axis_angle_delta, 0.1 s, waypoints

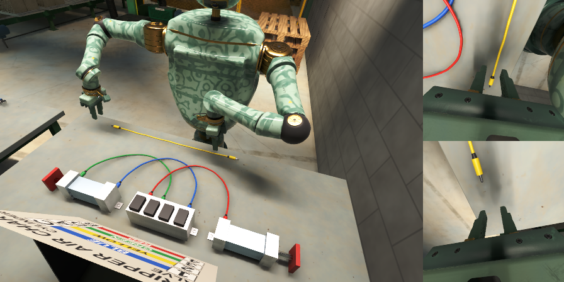R 247 -487 919, 1 -14 -99, 100 0 1, 30. L 244 97 919, 1 14 -99, -100 0 -1, 30. Base. Camera 877 215 1532, -72 -16 -68, -29 96 7

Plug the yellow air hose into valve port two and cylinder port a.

right position: 0.0 0.0 0.0; rotation: -0.61 0.34 0.71 0.6
left position: 0.0 -0.1 0.0; rotation: 0.20 0.02 -0.98 0.6
base: -1.0 5.3 -0.1
